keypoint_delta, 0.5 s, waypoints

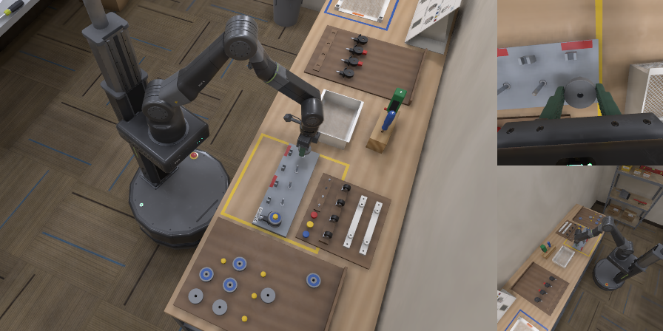R 225 1333 859, 0 100 0, 40 0 92, 49. Base. Camera 2189, 0 86 50, 100 0 0

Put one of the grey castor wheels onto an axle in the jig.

R500506501504501511494501487 B500500500
